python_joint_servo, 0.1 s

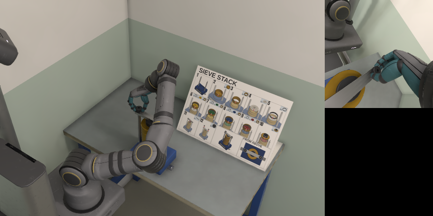R joints 71 72 117 91 -31 106 -68, 374 -22 241, 0 0 -100, -35 94 0, 18, tips 14 24 104, 18 54 105, 4 55 105. Torso joints 427. Base. Camera -506 -713 1207, 63 42 -65, 56 -83 1
arm.servo_j([1.244, 1.260, 2.047, 1.586, -0.545, 1.844, -1.186])
arm.gripper.move(0.018)
arm.move_thumb(0.014, 0.024, 0.104)
arm.move_index(0.018, 0.054, 0.105)
arm.move_middle(0.004, 0.055, 0.105)
torso.move(0.427)
base.move(0.000, 0.000, 0.000)

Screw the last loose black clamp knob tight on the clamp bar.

arm.servo_j([1.448, 1.216, 2.076, 1.749, -0.553, 1.588, -0.906])
arm.gripper.move(0.003)
arm.move_thumb(0.015, 0.044, 0.097)
arm.move_index(0.017, 0.040, 0.100)
arm.move_middle(0.004, 0.048, 0.103)
